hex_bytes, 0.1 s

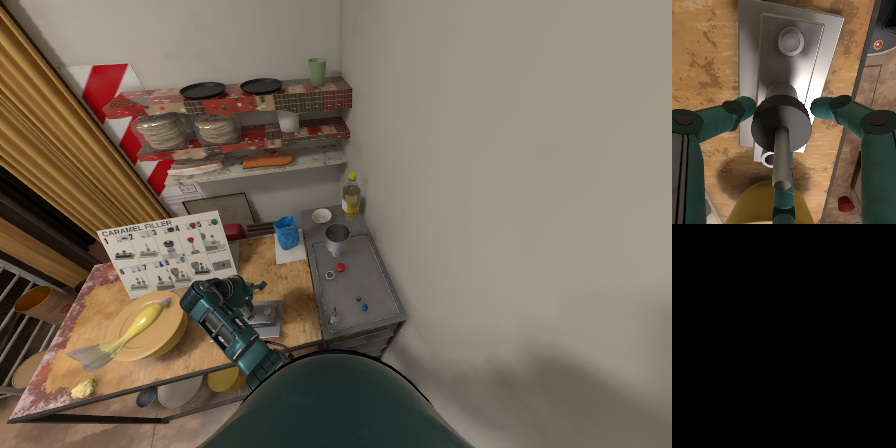R -315 762 300, 0 100 -1, -29 -1 -96, 57, tips 0 -38 153, 32 18 152, -32 18 153. Base. Head 0 48. Camera 1733, 0 74 67, 100 0 0

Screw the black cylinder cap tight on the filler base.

8008008007FF7FF563929800800800800800800800800800800800800800800
